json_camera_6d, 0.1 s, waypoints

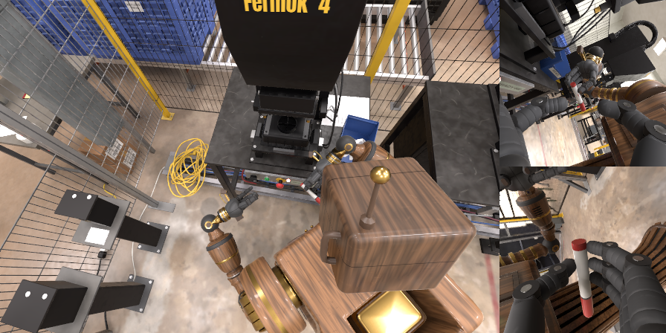R 250 90 1036, -58 75 32, 45 -3 89, 13, tips 0 -17 145, 23 13 146, 0 14 147, -23 15 147. L 32 116 1013, 85 -53 3, 5 2 -100, 33, tips 0 26 129, 23 -102 129, 0 -25 131, -23 -102 129. Camera 1161, -11 -41 -90
{"right": {"position": [0.250, 0.090, 1.036], "rotation": [-0.685, -0.656, 0.318, 0.447, -0.033, 0.894], "gripper": 0.013, "thumb": [0.000, -0.017, 0.145], "index": [0.023, 0.013, 0.146], "middle": [0.000, 0.014, 0.147], "ring": [-0.023, 0.015, 0.147]}, "left": {"position": [0.032, 0.116, 1.013], "rotation": [-0.524, -0.851, -0.046, 0.050, 0.023, -0.998], "gripper": 0.033, "thumb": [0.000, 0.026, 0.129], "index": [0.023, -0.102, 0.129], "middle": [0.000, -0.025, 0.131], "ring": [-0.023, -0.102, 0.129]}}

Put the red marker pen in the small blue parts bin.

{"right": {"position": [0.292, 0.094, 1.038], "rotation": [-0.664, -0.572, 0.481, 0.611, -0.044, 0.791], "gripper": 0.000, "thumb": [0.000, -0.010, 0.142], "index": [0.023, 0.010, 0.145], "middle": [0.000, 0.010, 0.145], "ring": [-0.023, 0.012, 0.146]}, "left": {"position": [0.033, 0.117, 1.012], "rotation": [-0.525, -0.850, -0.040, 0.044, 0.020, -0.999], "gripper": 0.034, "thumb": [0.000, 0.026, 0.129], "index": [0.023, -0.103, 0.129], "middle": [0.000, -0.024, 0.130], "ring": [-0.023, -0.102, 0.130]}}
